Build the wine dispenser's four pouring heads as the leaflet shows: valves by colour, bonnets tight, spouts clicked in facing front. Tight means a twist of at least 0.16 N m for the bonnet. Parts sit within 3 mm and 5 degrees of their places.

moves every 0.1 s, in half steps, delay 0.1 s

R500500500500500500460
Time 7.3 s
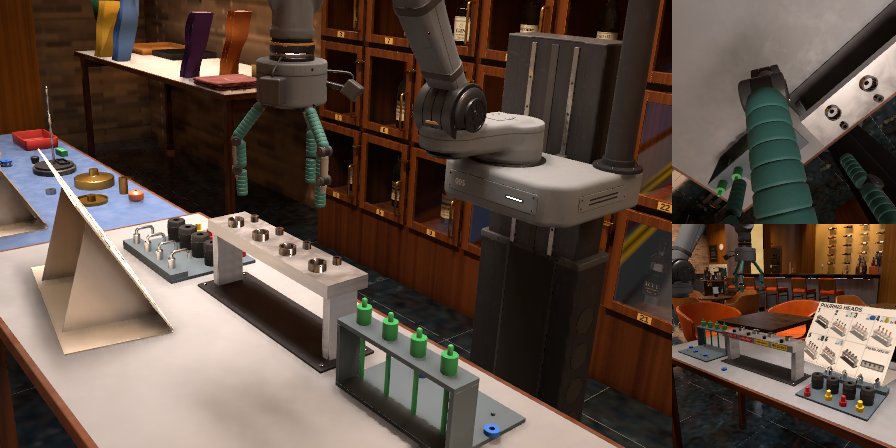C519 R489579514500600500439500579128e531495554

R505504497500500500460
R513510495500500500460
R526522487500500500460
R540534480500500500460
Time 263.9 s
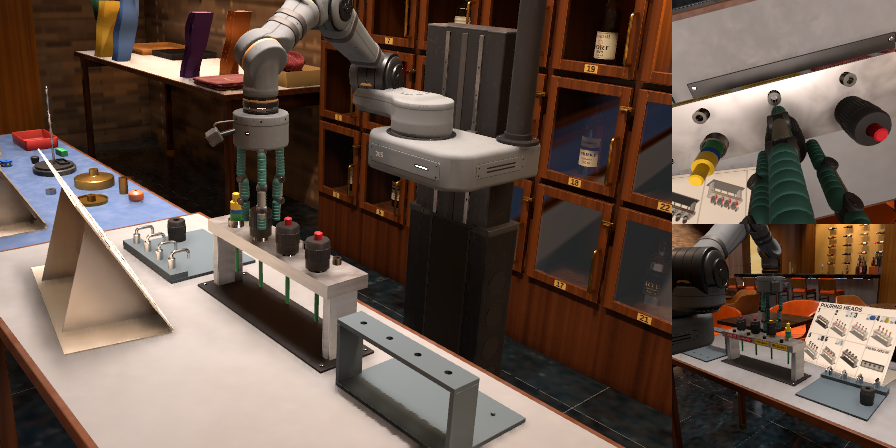C519 R472610578500600500596500471050e500516626

R500500500500402500500e498496499
R500500500500392500500e495492497
R500500500500392500500e498490499
R500502500500390500500
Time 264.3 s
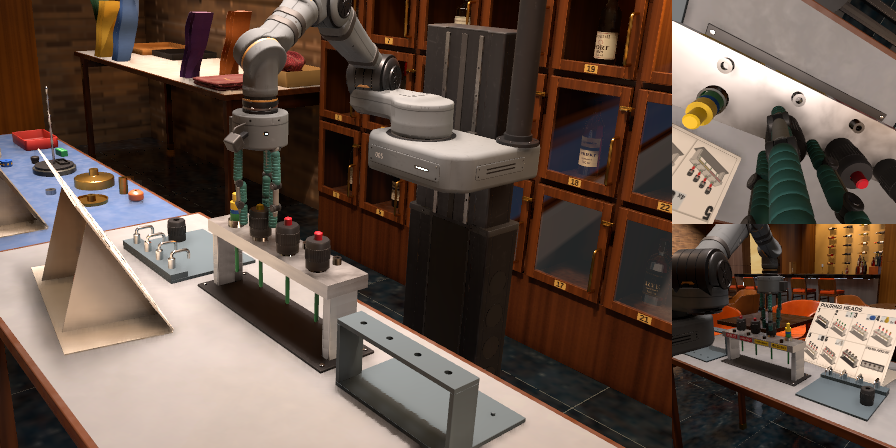C519 R472610578500600500588500547050e499515626

R500502500500390500500
R500500500500392500500
R500498500500392500500
R500500500500392500500
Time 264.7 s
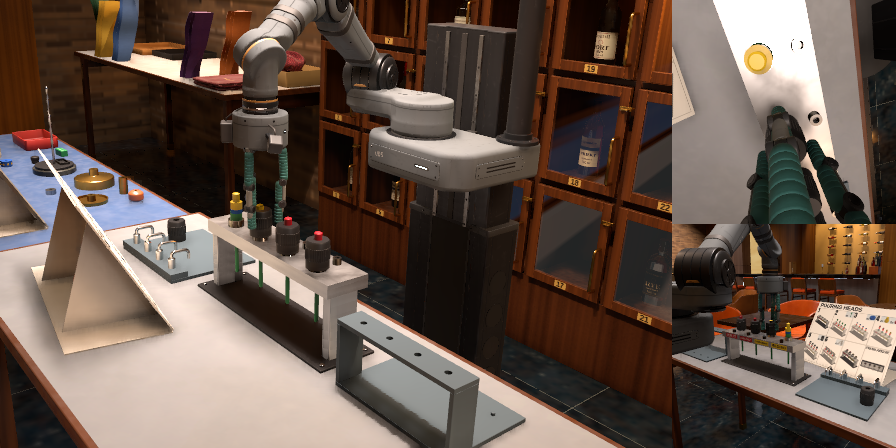C519 R472610578500600500534500594050e498513625

R500500500500392500500e497496497
R500500500500392500500e498498499
R500502500500390500500e498496499
R500502500500392500500
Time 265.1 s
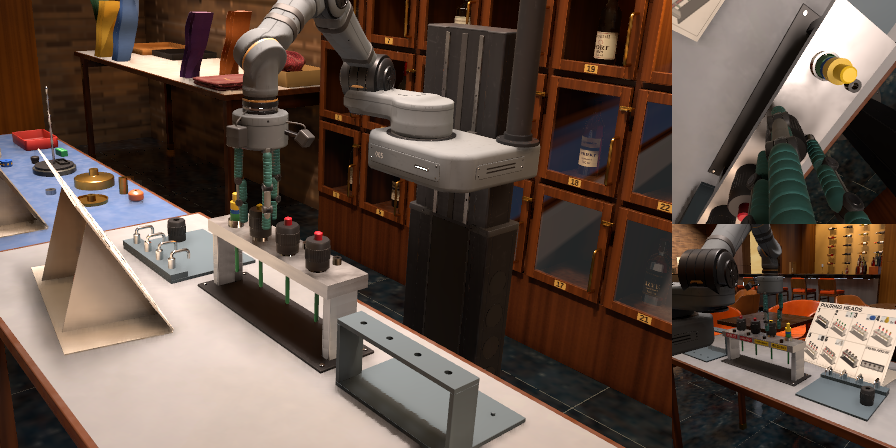C519 R472610578500600500453500588050e498511625

R500500500500392500500
R500500500502392500500
R500498500500390500500
R500498500500390500500
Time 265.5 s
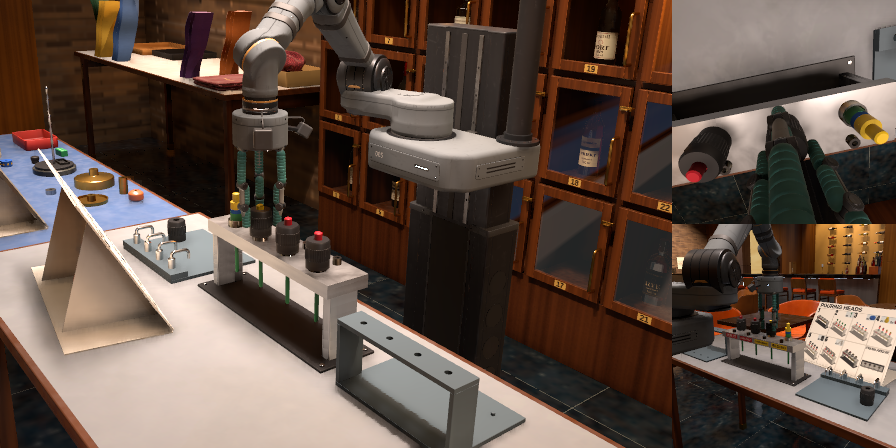C519 R472610578500600500403500525050e497509624

R500498502500390502500e501498498
R500500500500390502500e499500496
R500502500500390500500e497496497
R500502500502392500500e497496495
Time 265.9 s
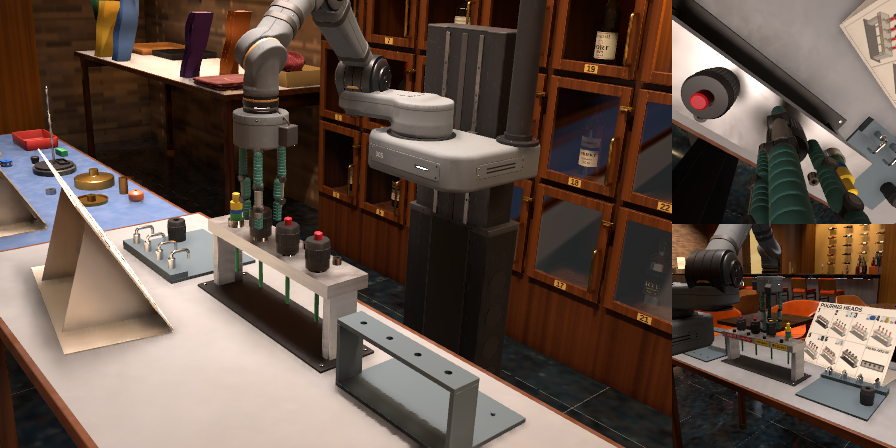C519 R472610578500600499417499445050e497507623

R500498500500396500500e497494497
R502500500500416500500
R500498500500438500488
R500500500500466500500
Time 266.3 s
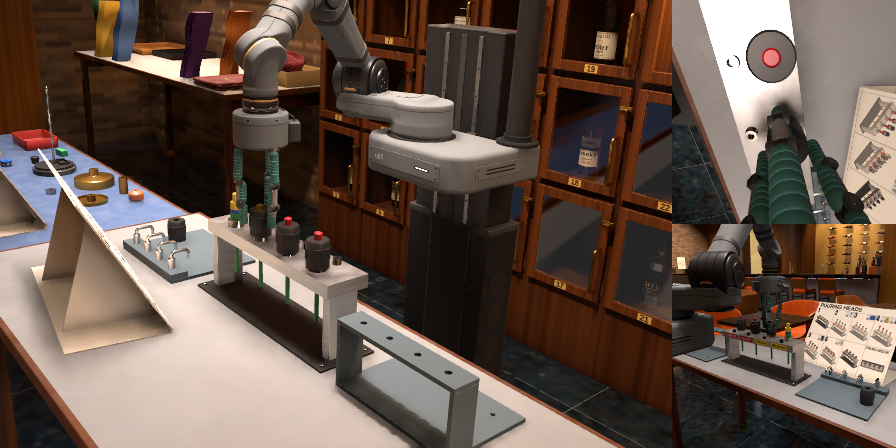C519 R472610578500600500477500403049e496506623

hold
R500500500
hold
hold
R502500500500504500500
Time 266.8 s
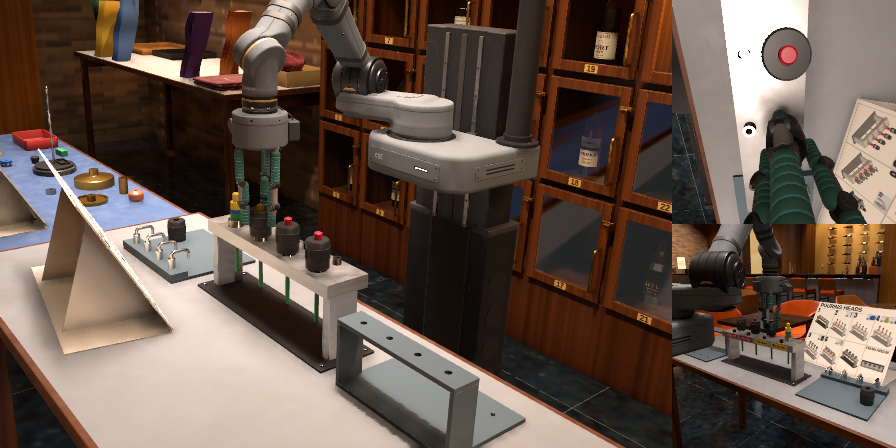C519 R472610578500600499482499402041e496506623

R502500500500524500500
R502500500502548500500
R502500500502576500500
R502500500500598500500
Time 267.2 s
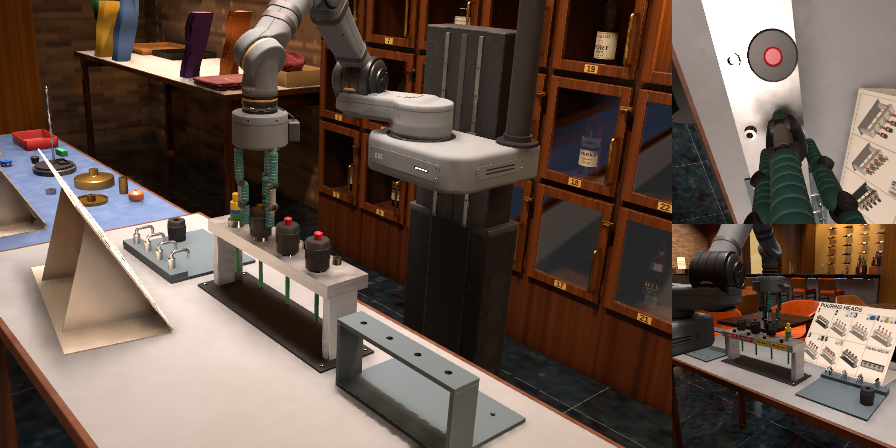C519 R472610578500600500464500407041e496506623

R502500500500608500500e505512505
R502500500500610500500
R502500500498610500500
R500500500500610500500
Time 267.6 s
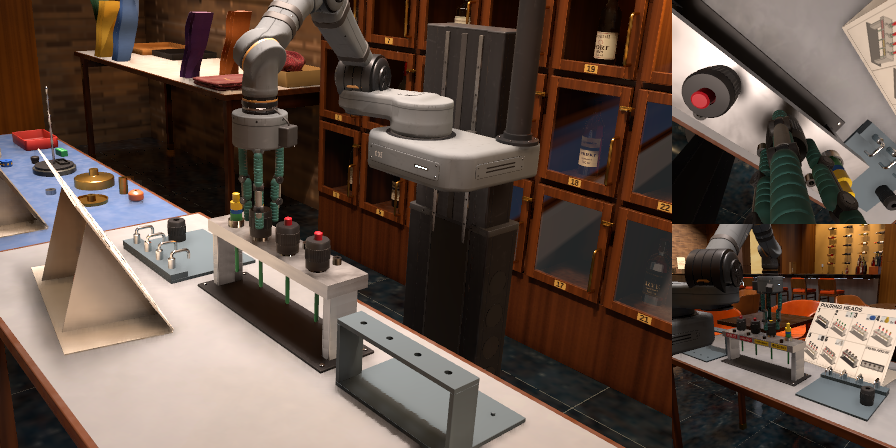C519 R472610578500600500409500459041e497508623

R500500500500608500500
R500500500500608500500
R500500500500610500500e503512505
R500500500498610500500e506514509
